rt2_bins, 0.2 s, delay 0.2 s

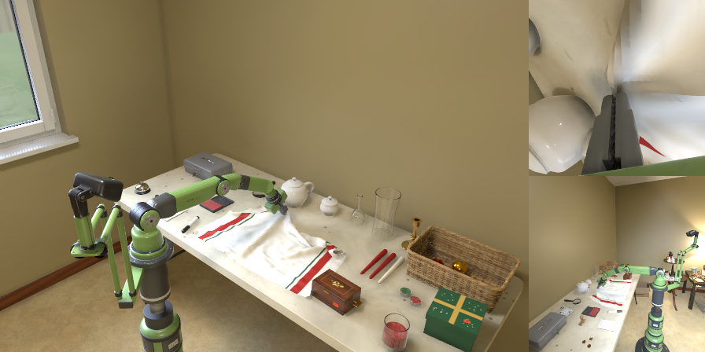R 529 478 42, 41 37 -84, -60 -58 -55, 2. Camera 363 -1301 1153, 3 89 -45, 100 -4 0

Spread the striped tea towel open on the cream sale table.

0 129 129 122 130 123 128 255
